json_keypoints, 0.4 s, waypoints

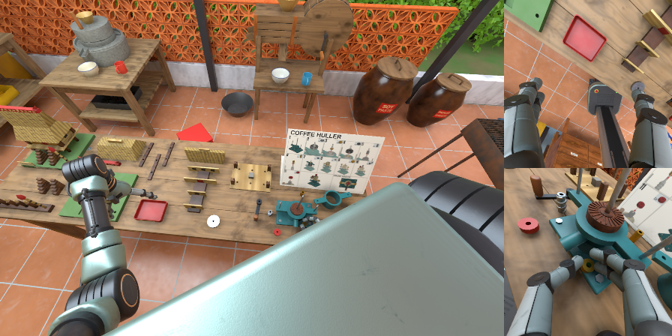R 251 -363 792, 81 20 -55, 40 -87 28, 12, tips 0 -15 145, 12 11 145, -12 16 146. L 545 237 1011, 0 0 -100, 0 -100 0, 126, tips 0 75 145, 12 -74 147, -12 -74 147. Base. Head -26 57. Camera 115 -31 1680, 48 -23 -84, -44 -90 0
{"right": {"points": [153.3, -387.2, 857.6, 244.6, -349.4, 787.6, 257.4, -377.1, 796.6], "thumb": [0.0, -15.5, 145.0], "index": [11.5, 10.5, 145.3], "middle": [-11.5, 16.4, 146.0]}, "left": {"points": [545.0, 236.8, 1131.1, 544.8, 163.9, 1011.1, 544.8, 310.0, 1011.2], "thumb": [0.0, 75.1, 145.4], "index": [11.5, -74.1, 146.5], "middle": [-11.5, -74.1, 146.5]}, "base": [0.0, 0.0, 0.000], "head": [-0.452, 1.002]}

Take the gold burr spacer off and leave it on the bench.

{"right": {"points": [142.8, -386.9, 861.4, 235.9, -352.9, 792.7, 245.3, -373.4, 799.4], "thumb": [0.0, -10.5, 144.0], "index": [11.5, 8.5, 145.3], "middle": [-11.5, 11.4, 145.1]}, "left": {"points": [545.0, 236.7, 1131.1, 544.8, 163.9, 1010.9, 544.9, 310.0, 1011.3]}, "base": [-0.1, 0.2, 0.000]}
